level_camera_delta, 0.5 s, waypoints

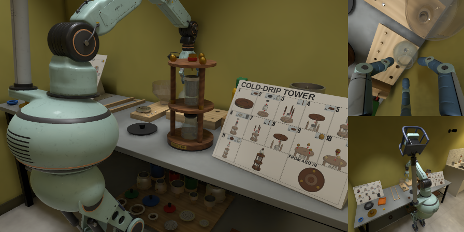R 71 291 1374, 0 100 0, 54 0 84, 59, tips 0 -38 147, 32 19 147, -32 18 147. Base. Camera 473, 0 34 94, 100 0 0

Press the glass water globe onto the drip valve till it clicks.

R499506500500499500501t500500500i500500500m500500500 B500500500
